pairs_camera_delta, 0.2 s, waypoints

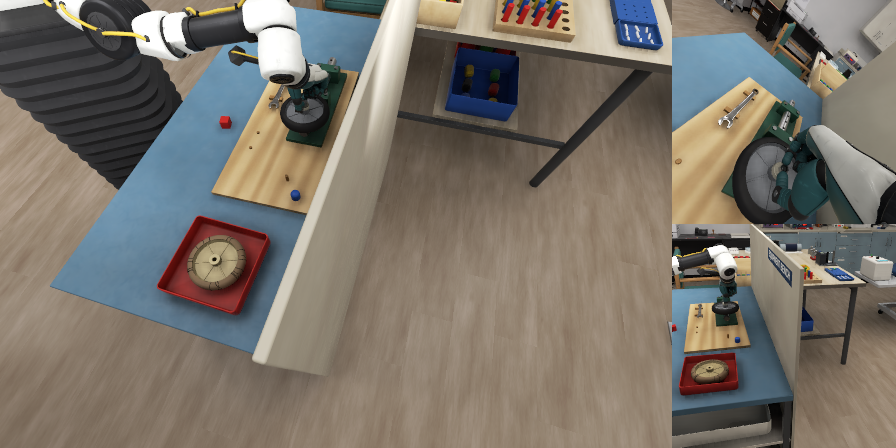R -76 -292 751, 2 45 89, 29 -86 43, 2, tips 17 34 107, 19 59 109, 6 44 74, -10 40 66, -21 39 59. Base. Camera 647, -2 -45 -89

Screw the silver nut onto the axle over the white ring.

position x=+0 y=+1 z=+1 rotation rx=+0.0 ry=+4.4 rz=+8.9 grip=-2 thumb thumb_x=+0 thumb_y=+4 thumb_z=-4 index index_x=+1 index_y=-6 index_z=-4 middle middle_x=+0 middle_y=+0 middle_z=-2 ring ring_x=+0 ring_y=+0 ring_z=-2 little little_x=-1 little_y=+0 little_z=-1 | base forward=+0 left=+0 turn_left=+0.0
